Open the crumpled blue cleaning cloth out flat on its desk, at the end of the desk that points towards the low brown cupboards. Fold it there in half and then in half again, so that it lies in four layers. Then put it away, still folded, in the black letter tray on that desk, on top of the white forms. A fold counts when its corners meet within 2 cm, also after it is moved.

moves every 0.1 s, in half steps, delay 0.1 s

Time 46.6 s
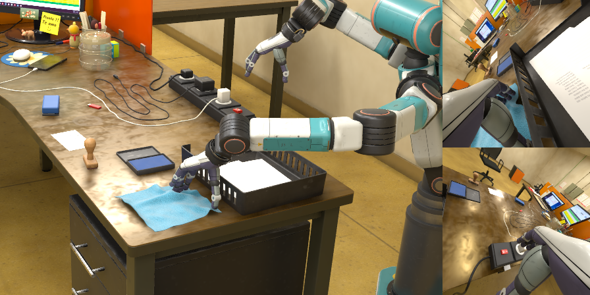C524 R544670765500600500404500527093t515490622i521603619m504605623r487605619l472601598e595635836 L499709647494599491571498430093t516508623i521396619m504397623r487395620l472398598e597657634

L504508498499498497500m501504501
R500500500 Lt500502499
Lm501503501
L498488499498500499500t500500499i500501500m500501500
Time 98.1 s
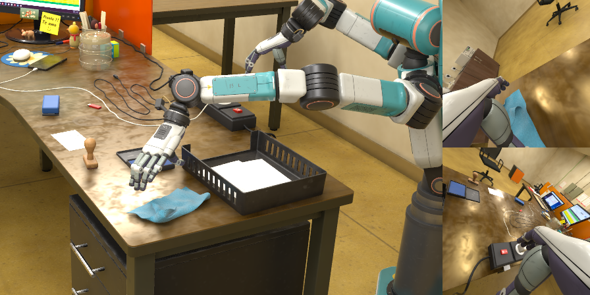C524 R543670765500600500404500527093t515490622i521603619m504605623r487605619l472601598e595636836 L474701646510599497563496578093t515534607i521374604m504373608r487375606l470381584e567646670

L500538500t500495505i500505504m500505504r500504503l501502502
L503530499t500498503i500504503m500504503l500501501
L503520499t500497502m500501500l501502502
L502508501t500493503i500505502m500501500
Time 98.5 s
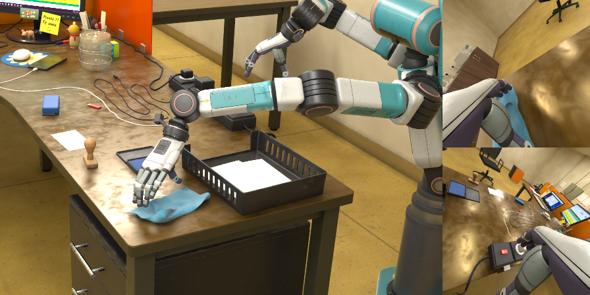C524 R543670765500600500404500527093t515490622i521603619m504605623r487605619l472601598e595636836 L474709646510599497562496578093t515527614i521381610m504379613r487380610l471385587e567648669

L500500500t500500499i500501500m500501501l500499499
Lt500498501i500501500m500500501l500500501
Lt500494503i500503502m500502501
L502500501t501486506i500507503m500504500
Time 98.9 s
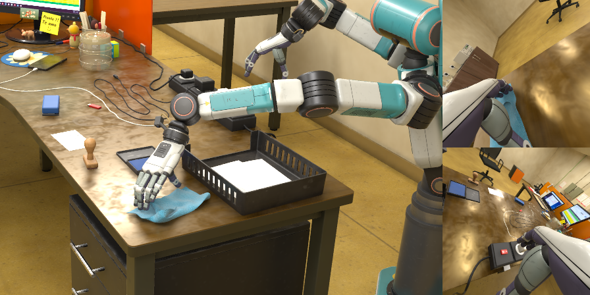C524 R543670765500600500404500527093t515490622i521603619m504605623r487605619l472601598e595636836 L474710646510599497562496578093t515523616i521384611m504380614r487381611l471385588e567649669

L503504502498500503500t500505497i500498499m500501500
L503506502t500506497
L503504502497500501500t499509495
hold
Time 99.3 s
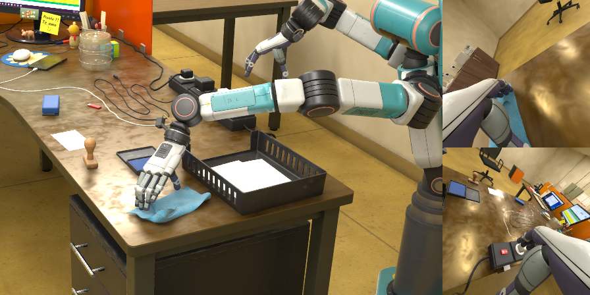C524 R543670765500600500404500527093t515490622i521603619m504605623r487605619l472601598e595636836 L474711646509600496562498578093t515523616i521384611m504382614r487381611l471386589e567648668

hold
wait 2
Lt500504498
L498500499
Lt500505498
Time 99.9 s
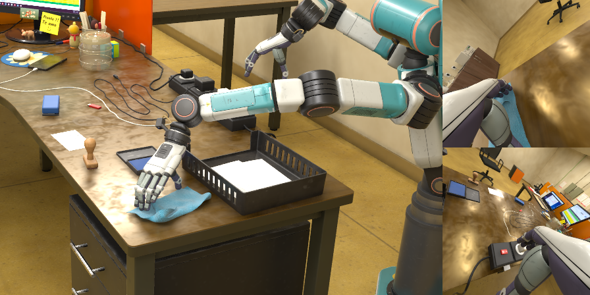C524 R543670765500600500404500527093t515490622i521603619m504605623r487605619l472601598e595636836 L474711646509599495562498578093t515522616i521383610m504382614r487381611l471386589e567648668

hold
hold
hold
Lm500499500
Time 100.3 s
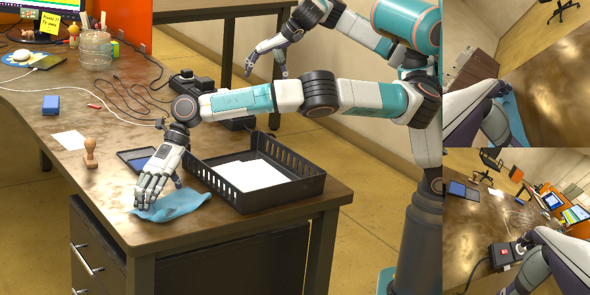C524 R543670765500600500404500527093t515490622i521603619m504605623r487605619l472601598e595636836 L474711646509599495562498578093t515526615i521383610m504382614r487381611l471386589e567648669

L501500498t500495502i500501501r500504503l500503503
L501502498t500491504i500503501m500501500r500505503l500504504
L500506500t500489505i500504502m500502501
L500508500t500492503r500503502
Lt501493503i500501501l500501501
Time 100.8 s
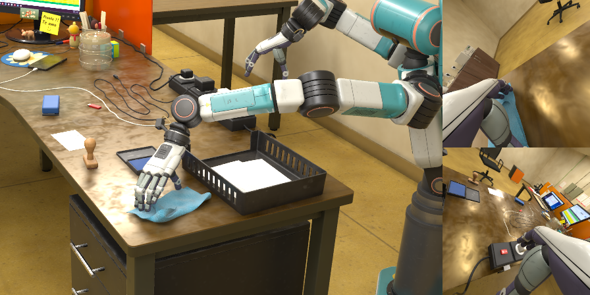C524 R544670765500600500404500527093t515490622i521603619m504605623r487605619l472601598e595636836 L474711646509599495562498578093t514523616i521386612m504382614r487385614l471390592e567648669

Lt501495502
Lt501497502i500499500l500501501
Lt501497501r500501501
Lm500502502r500502501l500502501
Lt501497500
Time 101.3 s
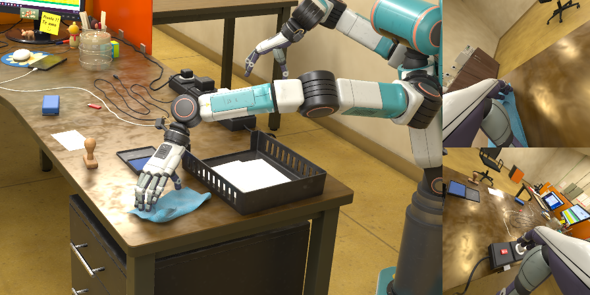C524 R544670765500600500404500527093t515490622i521603619m504605623r487605619l472601598e595636836 L474711646509599495562498578093t514522616i521386612m504381614r487387615l471391594e567648669

Lt501498500l500501501
L500512496t501502500i500498499m500501500r500497499l500498498
L499518494t501509496i500492494m500495495r500489493l499491492
L499522494t501513491i500488490m500490491r500486490l498488488
